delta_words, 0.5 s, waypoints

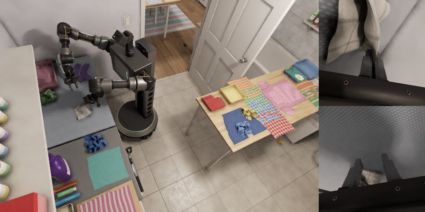R -627 1291 1015, 4 98 -21, 58 15 80, 40. L -546 1344 869, -78 51 -36, -33 -83 -46, 2. Base. Camera 2238, 8 83 56, 100 -9 0

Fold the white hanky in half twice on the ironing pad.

R right 0 L right 1 down 26 away 17 tipnear 7 cw 6 tipright 12 open 1 B500500500
